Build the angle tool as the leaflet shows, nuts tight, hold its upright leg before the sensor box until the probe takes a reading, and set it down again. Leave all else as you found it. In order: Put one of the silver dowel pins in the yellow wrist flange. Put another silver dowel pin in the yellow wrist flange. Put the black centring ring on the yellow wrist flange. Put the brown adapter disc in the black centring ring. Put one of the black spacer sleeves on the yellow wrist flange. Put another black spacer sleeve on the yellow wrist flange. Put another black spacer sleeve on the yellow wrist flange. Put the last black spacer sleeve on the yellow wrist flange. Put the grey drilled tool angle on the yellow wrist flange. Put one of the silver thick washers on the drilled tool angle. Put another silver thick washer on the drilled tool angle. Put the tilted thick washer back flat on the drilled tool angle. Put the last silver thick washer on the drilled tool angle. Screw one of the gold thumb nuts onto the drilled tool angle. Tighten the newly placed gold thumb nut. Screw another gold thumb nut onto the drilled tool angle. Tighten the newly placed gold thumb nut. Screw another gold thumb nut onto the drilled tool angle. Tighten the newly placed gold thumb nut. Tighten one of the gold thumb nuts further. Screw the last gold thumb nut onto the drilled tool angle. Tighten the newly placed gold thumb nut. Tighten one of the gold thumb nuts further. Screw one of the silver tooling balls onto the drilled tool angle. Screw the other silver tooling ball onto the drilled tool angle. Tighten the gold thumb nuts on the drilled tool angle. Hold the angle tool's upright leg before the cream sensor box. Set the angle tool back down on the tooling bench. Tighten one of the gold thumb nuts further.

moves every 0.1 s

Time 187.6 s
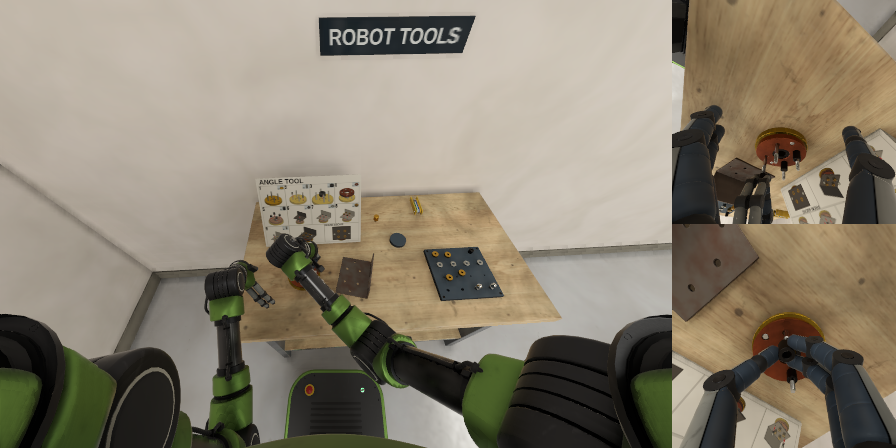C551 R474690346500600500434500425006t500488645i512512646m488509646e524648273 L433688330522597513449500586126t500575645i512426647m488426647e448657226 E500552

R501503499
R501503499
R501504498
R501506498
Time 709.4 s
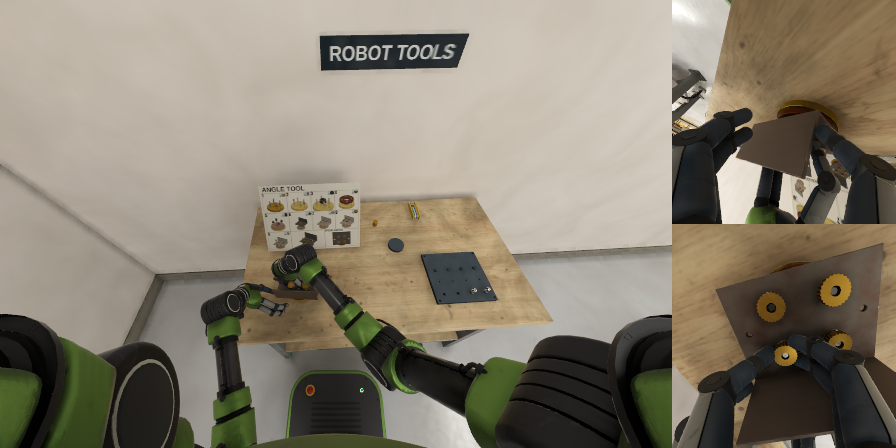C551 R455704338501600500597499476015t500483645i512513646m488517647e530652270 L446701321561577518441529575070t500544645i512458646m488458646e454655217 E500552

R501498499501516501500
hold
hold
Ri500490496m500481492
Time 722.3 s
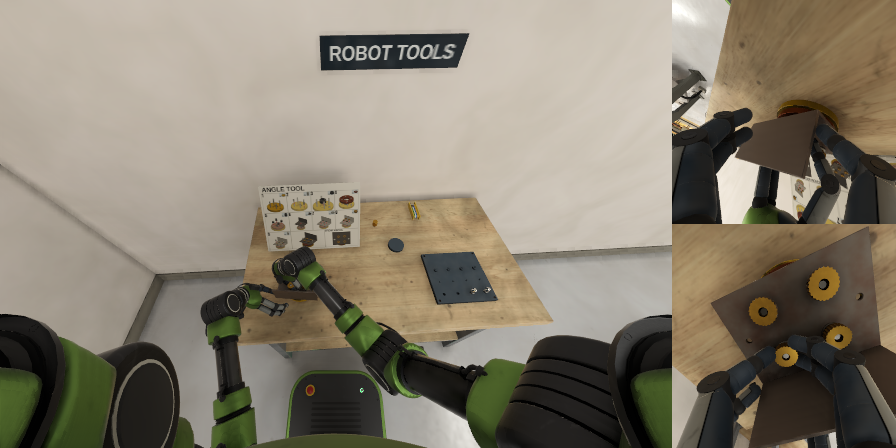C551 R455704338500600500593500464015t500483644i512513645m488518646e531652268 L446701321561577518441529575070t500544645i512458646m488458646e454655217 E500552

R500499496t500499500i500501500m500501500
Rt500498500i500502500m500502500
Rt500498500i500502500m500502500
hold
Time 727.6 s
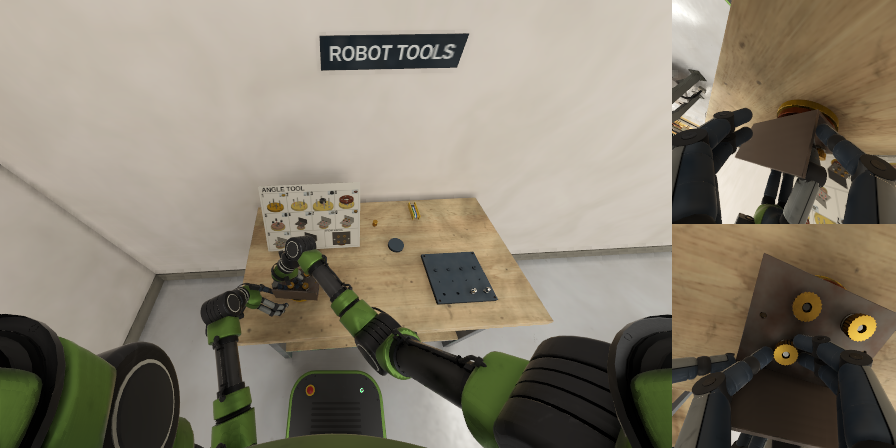C551 R455705337500600500592500540023t500480644i512519645m488522647e526648277 L446700321561577518441529575070t500544645i512458646m488458646e454655217 E500552

Ri500499500
R500499499t500501502i500503501m500495500
hold
Rt500502501m500495500
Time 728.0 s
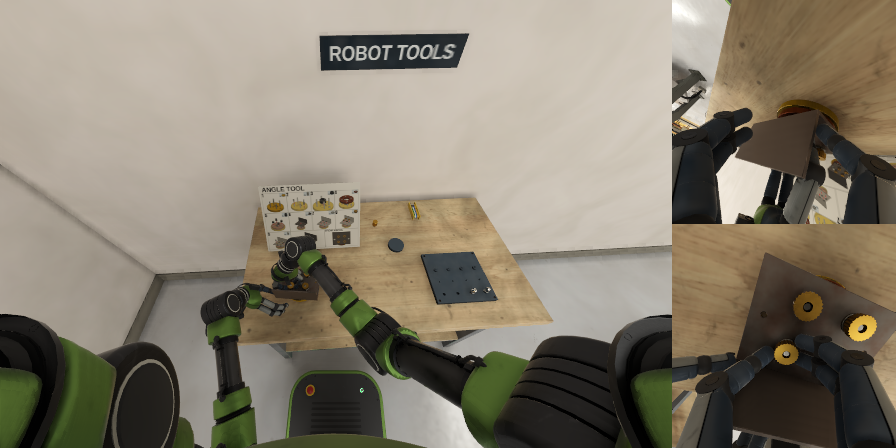C551 R455704337500600500592500540022t500481645i512521646m488518647e526648277 L446701321561577518441529575070t500544645i512458646m488458646e454655217 E500552

Rt500504501m500495500
Rt500505500m500500499
Rt500500499m500498499
Rt500507496i500494499m500492497
Rt500514493i500489497m500486495
Rt500517493i500487496m500484494
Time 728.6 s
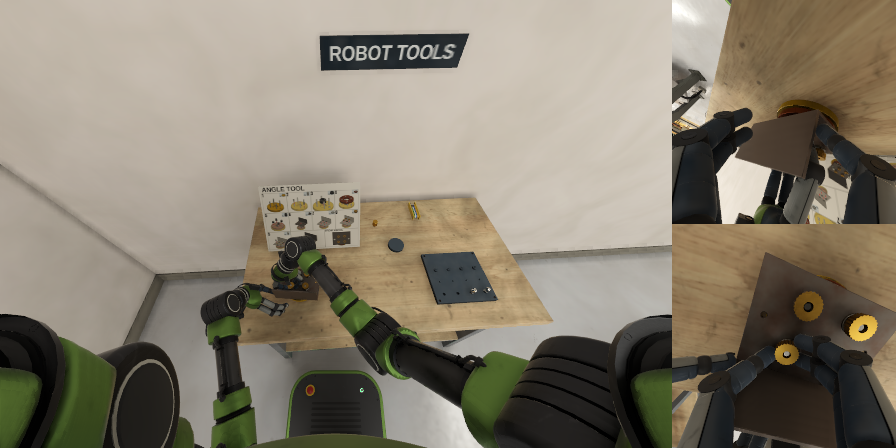C551 R455705337500600500592500540016t500484644i512518646m488517646e526648277 L446701321561577518441529575070t500544645i512458646m488458646e454655217 E500552

Rt500513495i500492497m500488496
R501498500500504500500
R501498500500510500500
R501498500500521500500
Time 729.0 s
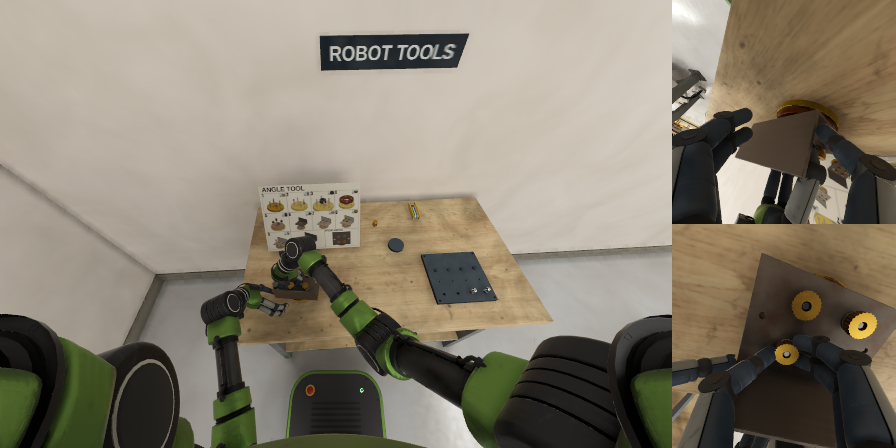C551 R455705337501600500594500535016t500484644i512518645m488517646e527648277 L446700321561577518441529575070t500544645i512458646m488458646e454655217 E500552

R501498500500532500500t500513495m500487496
R502499500501540500500t500515494i500490497m500485495
R502499501501545501500t500518492i500489496m500484494
R502499500501543501500t500519492i500489496m500483493
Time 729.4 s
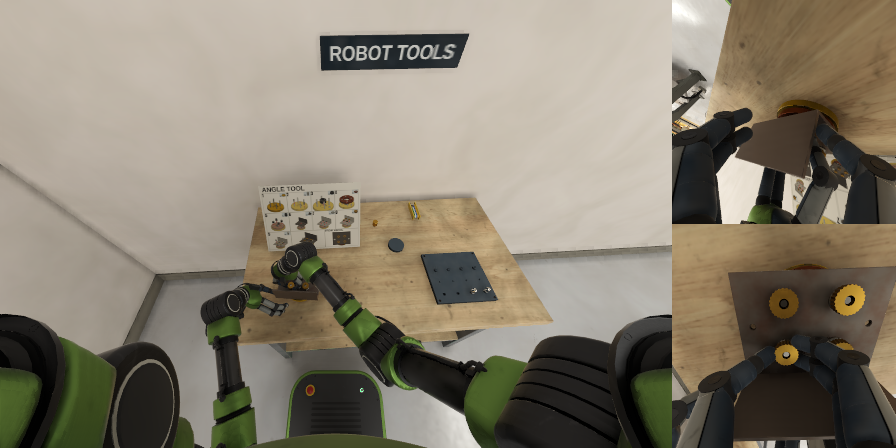C551 R455705337501600500600499500015t500484644i512516645m488516647e529651272 L446701321561577518441529575070t500544645i512458646m488458646e454655217 E500552

R502499499500536501500
R502499499500526501500i500491497
hold
hold
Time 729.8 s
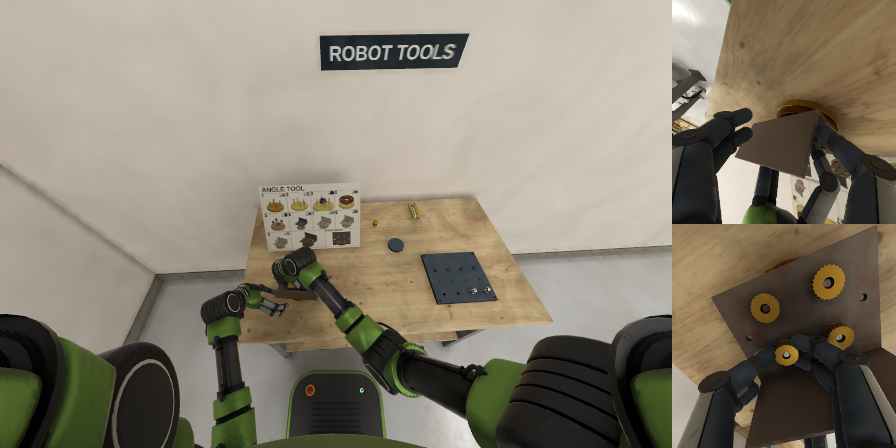C551 R455704337500600499595500467015t500484644i512516645m488517647e531652269 L446701321561577518441529575070t500544645i512458646m488458647e454655217 E500552

hold
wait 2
Rt500510497i500496499m500491497
R501499498500501499500t500501500i500500501m500499500
Rt500499500i500502500m500501500
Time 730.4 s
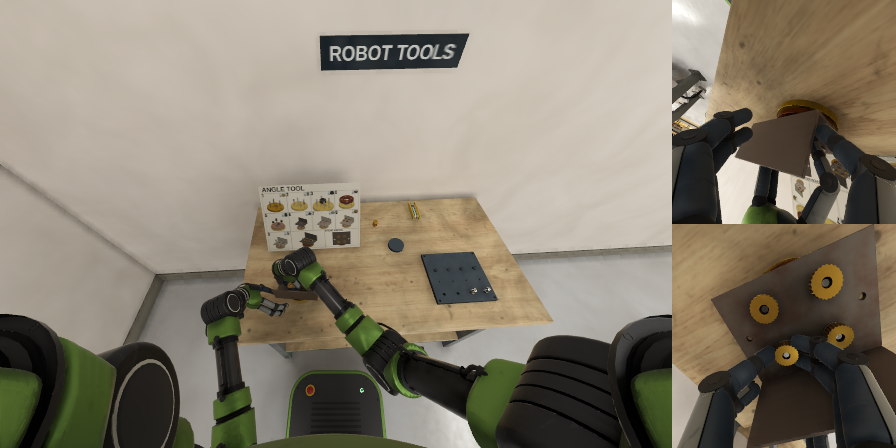C551 R455704337500600500594500466017t500483645i512516646m488518647e531652268 L446701321561577518441529575070t500544645i512458646m488458647e454655217 E500552

R501500498t500498500i500503500m500502500
R501500498t500498499m500503499
hold
hold
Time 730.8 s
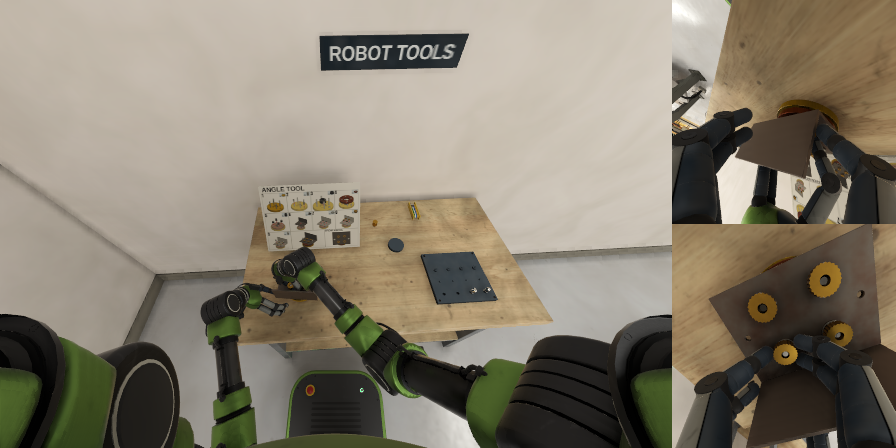C551 R455705337500600500594499466023t500480644i512519646m488521646e531652268 L446701321561577518441529575070t500544645i512458646m488458646e454655217 E500552

Ri500499500
R501499499500494500500
R501499499500484500500
R501499498500469500500
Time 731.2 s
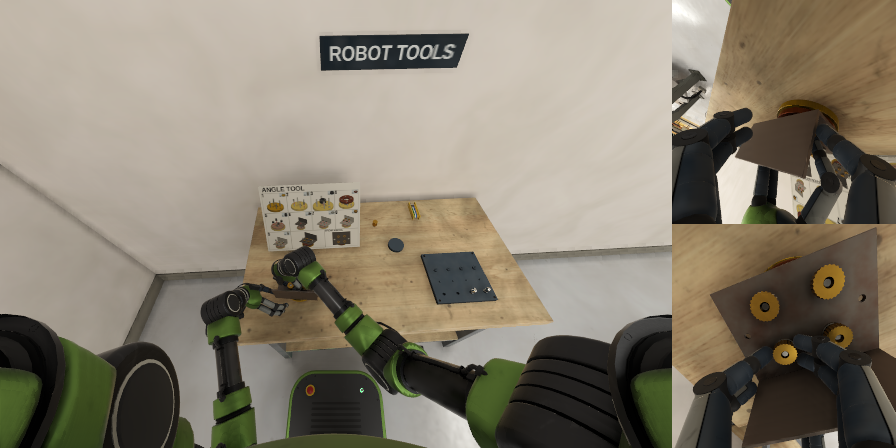C551 R455704337501600500597499474023t500480644i512518646m488521646e531652269 L446700321561577518441529575070t500544645i512458646m488458646e454655218 E500552

R501499498500453500500
R500499497500446501500
R500499498500449501500
R500499498500462501500
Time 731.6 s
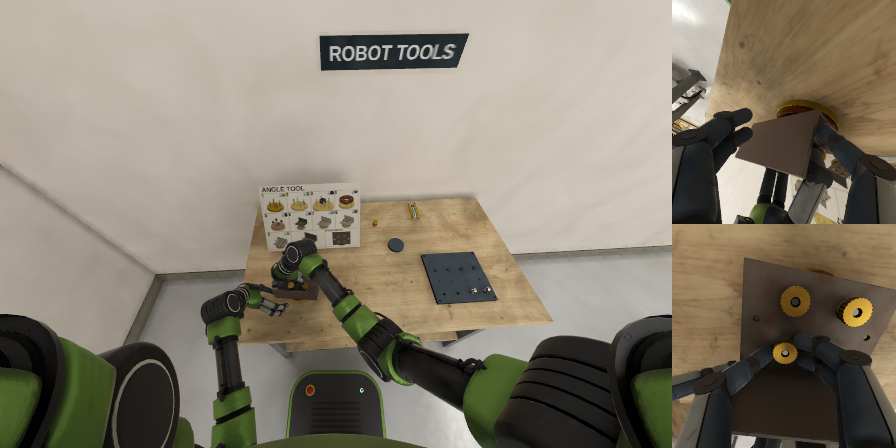C551 R455705336501600500596499527023t500480644i512519646m488521646e528650274 L446701321561577518441529575070t500544645i512458646m488458646e454655217 E500552

R500499499500478501500i500500499
Ri500499499m500500501
hold
hold
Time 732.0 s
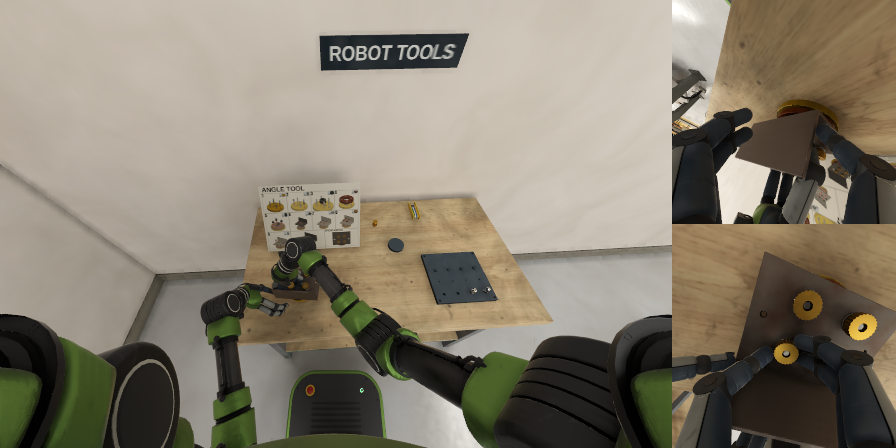C551 R455705336500600500592500540023t500480644i512519645m488521647e527648277 L446700321561577518441529575070t500544645i512458646m488458646e454655217 E500552

Ri500498499
Rt500501501i500502501m500495499
Rt500502501m500494499
Rt500502501m500494500
Rt500504501m500495500
Rt500504500i500501500m500501500
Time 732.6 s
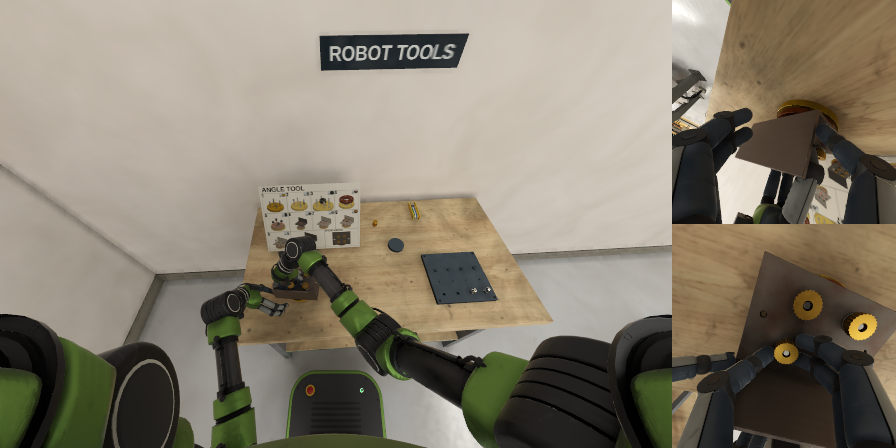C551 R455704336500600500592500540020t500482646i512521646m488517647e526648277 L446700321561577518441529575070t500544645i512458646m488458646e454655217 E500552

Rt500501500i500499500m500498499
R501499499t500508497i500494499m500491497
Rt500515493i500488496m500485494
R501499499500501500500t500517492i500487496m500484494
R501499499500507500500t500513494i500491497m500487495
R501498499500515500500m500488496
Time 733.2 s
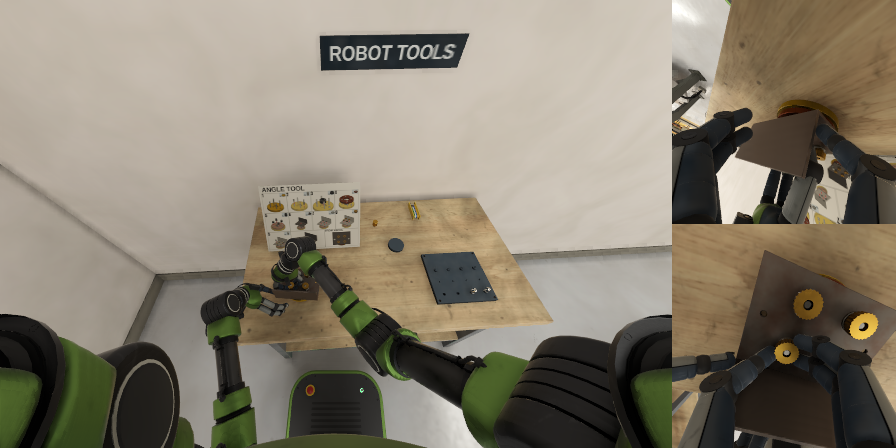C551 R455705336500600500592500538015t500484645i512519646m488515646e527648277 L446701321561577518441529575070t500544645i512458646m488458646e454655217 E500552

R501498500500526500500
R501498500500536500500t500514494i500490497
R501498501500543500500t500516493i500488496m500487495
R501499501501545501500t500518492i500487495m500485494
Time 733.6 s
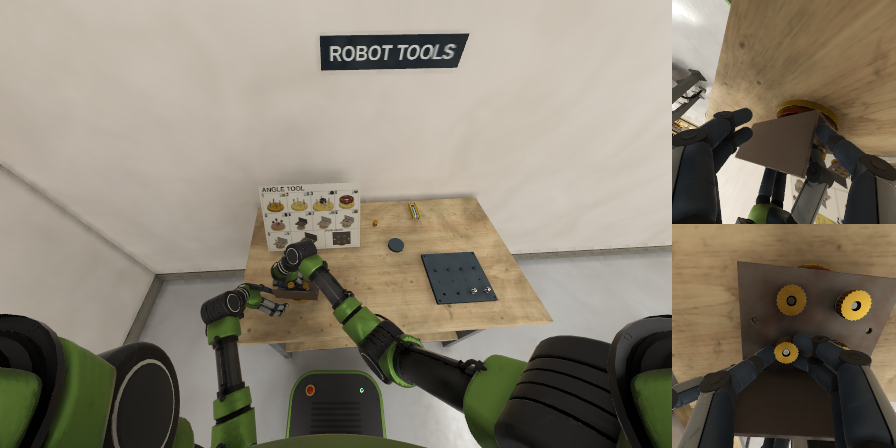C551 R455705336501600499600499506015t500484645i512518646m488514646e529650273 L446700321561577518441529575070t500544645i512458646m488458647e454655217 E500552

R501499501501540501500t500519491i500487495
R502499501501532501500
R503499502501520501500i500486495m500488495
R503499502501511500500
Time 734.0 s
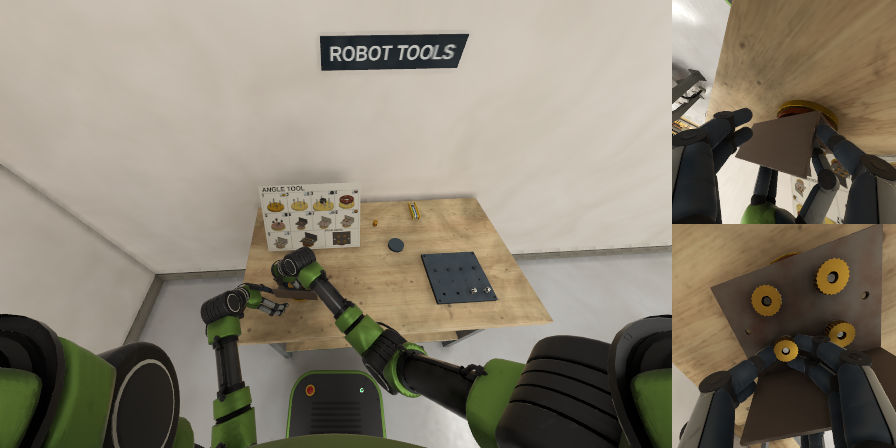C551 R455705337500600499595500469013t500484644i512519646m488510645e531652269 L446700321561577518441529575070t500545645i512458646m488458646e454655218 E500552

Ri500485495m500492497
Lt500499501
hold
Lt500498501
Lt500498500
hold
Rt500510496i500492497m500495498
R503498503t500499500i500499500m500499500 Lt500498500
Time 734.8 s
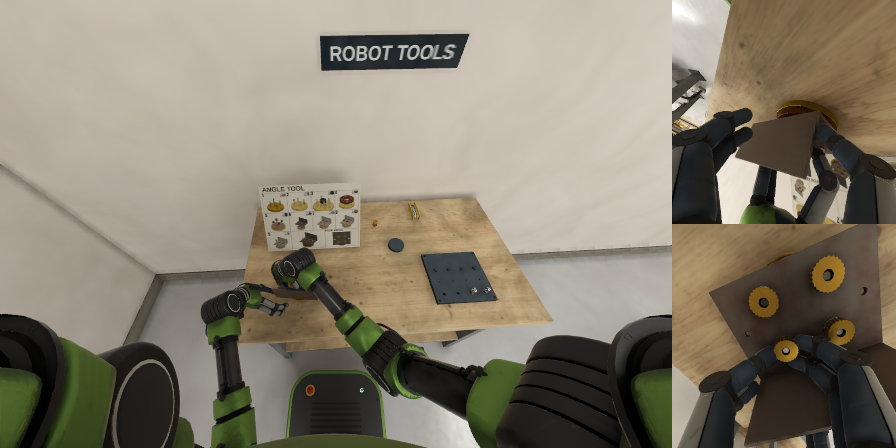C551 R455705337500600500594500466014t500484644i512519646m488511645e531652268 L447700321561577518441529575070t500545646i512458646m488458646e454655218 E500552

R503498504500496500500t500499500i500501500m500501500
R503499503500488500500t500498500i500503500m500503500
R502499503500476500500t500498500i500504500m500503500
R502500502501463500500m500503500
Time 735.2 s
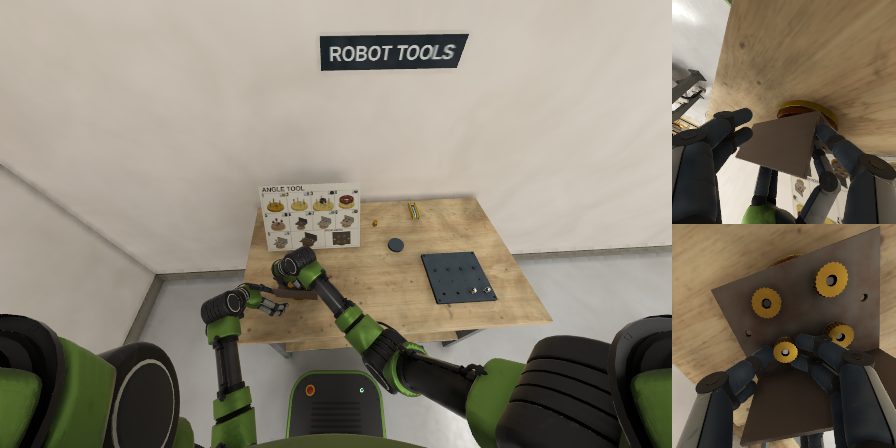C551 R455704337500600500597500475020t500481645i512522646m488515646e531652270 L446700321561577518441529575070t500545646i512458646m488458647e454655218 E500552

R501499501500457500500i500501500 Lt500497499
R500499500500459501500i500498500m500500499
R500498498500469501500t500500499i500497500m500499499
hold
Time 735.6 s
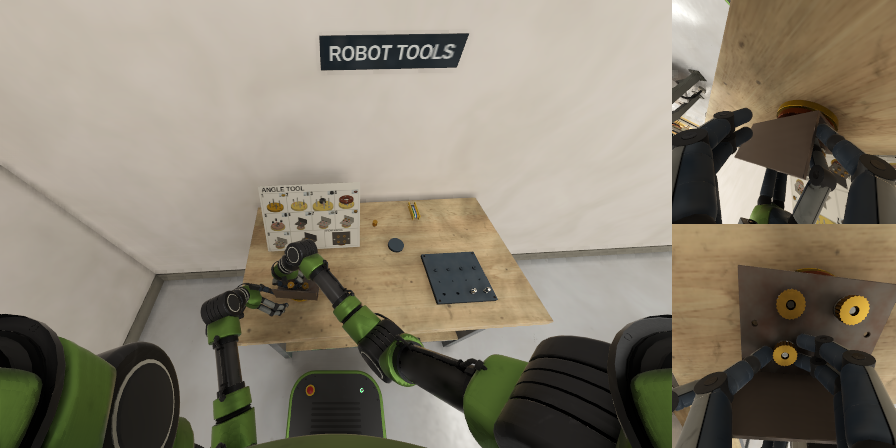C551 R455705337500600500599500517022t500480645i512521646m488517646e528650274 L446701321561578518441529575069t500544645i512458646m488458646e454655217 E500552

Rm500498499 Lt500498500
hold
Rm500497499
R500499500500499500500
